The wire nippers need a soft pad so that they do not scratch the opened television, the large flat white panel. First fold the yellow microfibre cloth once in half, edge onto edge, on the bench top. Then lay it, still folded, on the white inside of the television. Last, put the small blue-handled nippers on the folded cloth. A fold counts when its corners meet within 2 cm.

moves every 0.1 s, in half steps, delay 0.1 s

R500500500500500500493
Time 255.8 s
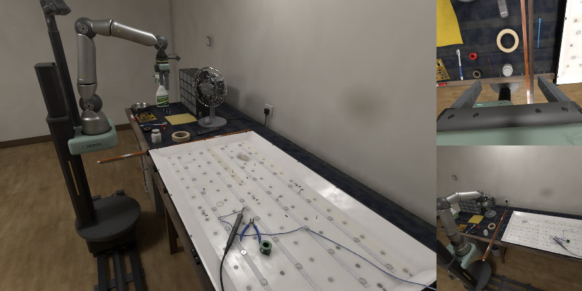C526 R425586615500600500542500409110e337510600

R499512514
R497530536500500500491
R494548556
R493560570500498500490
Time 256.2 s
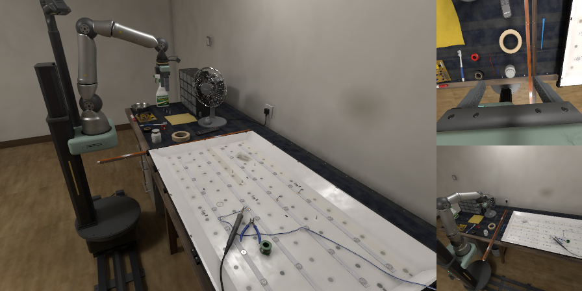C526 R424589619500600500542500409094e338510601

R493564576
R493566576500498500490
R493564578
R493566578500500500490
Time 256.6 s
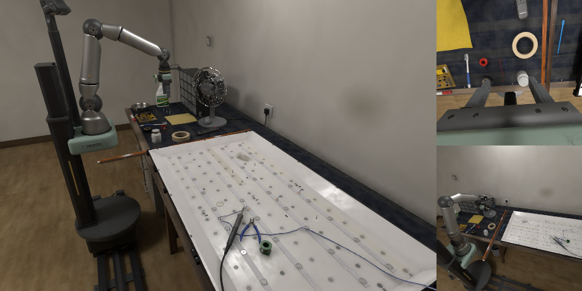C526 R423603635500600500543500410074e344511605

R493566576
R491566576502498500490
R491564578
R493564576500498498490
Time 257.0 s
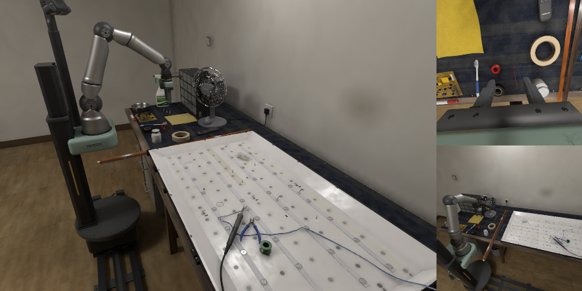C526 R421620654499600500543500410054e353514612

R493564576
R493564578502498500491
R493564576
R493564574500500500495
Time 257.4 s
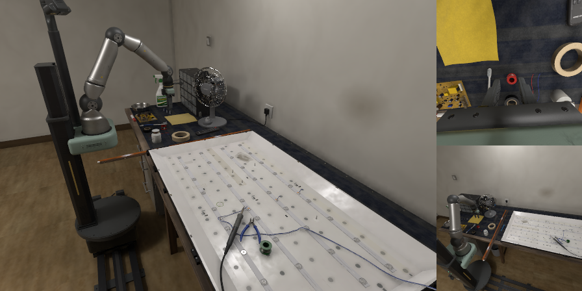C526 R419634672500600500544500410035e363521623

R492554564
R496540546
R499524526502498498500
R498510512
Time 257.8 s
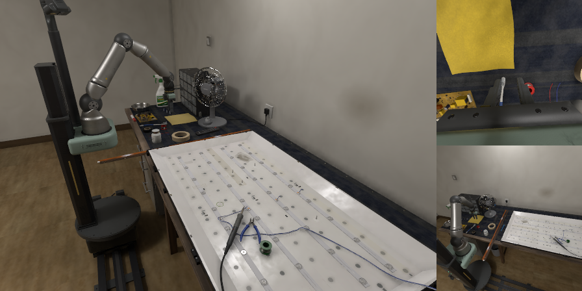C526 R418645684500600499545500411030e369528634

hold
hold
R502504498
R504526496502500502500
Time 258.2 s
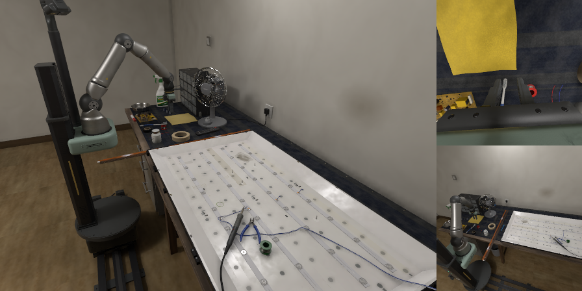C526 R418645685500600500545500411030e370529635

R508552494
R508570494504500502500
R508574494504500502500
R506564494
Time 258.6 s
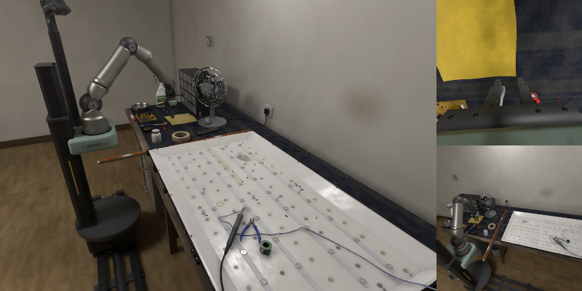C526 R419658684499600502545502411030e375533637

R504552496502500500500
R500538498
R500528498500500500492
R500514502
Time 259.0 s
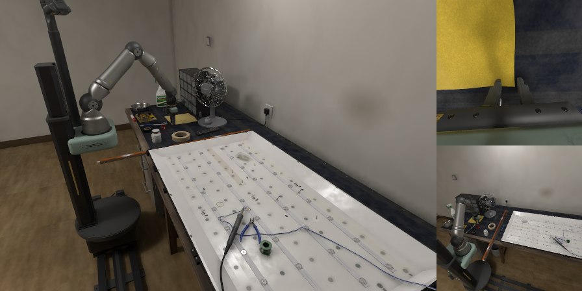C526 R420668683498600503545503411030e381539639

R498506504500500500485
hold
R498508502500500500493
hold
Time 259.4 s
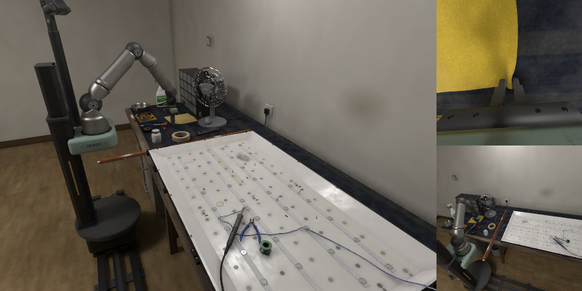C526 R420668684499600503545504411006e381540640

R498508502
R498506502
hold
R498504502
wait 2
R496482506498498500500
R492460512496496498500
